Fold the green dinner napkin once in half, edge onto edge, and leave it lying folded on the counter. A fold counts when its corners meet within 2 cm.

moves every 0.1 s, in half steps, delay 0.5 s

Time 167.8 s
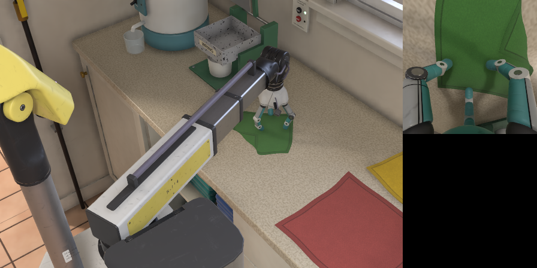C542 R542796591500600501412499548073t500455646i535522646m457522647e528735570

R490500485i508502501
R492500486
R492500486i508502501m506499500
R492500486
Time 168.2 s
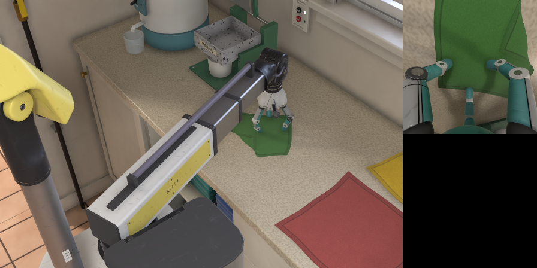C542 R541796589500600501412499548074t500455646i536522646m458523647e527735568

R492500486
R493500489m504499501
R493500489m503499501
R494500487i505501501m502499501
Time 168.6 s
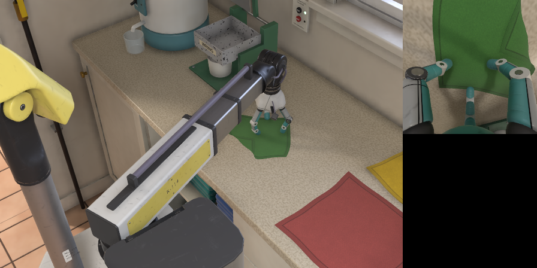C542 R540796586499600501412499548074t500455646i538523646m461524647e525734566

R492502486
R492502486
R492502486i504500501m503499500
R494500487
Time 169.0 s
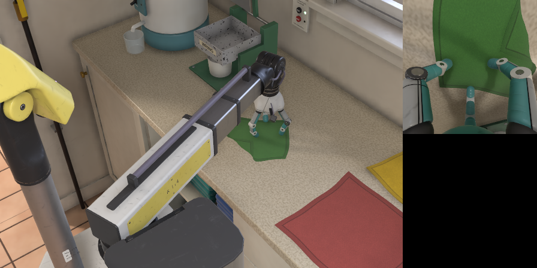C542 R538796584499600500412499548073t500455646i540523646m463523646e524734564

R492500486m504500501
R492500486t500501501
R493500484
R494502487
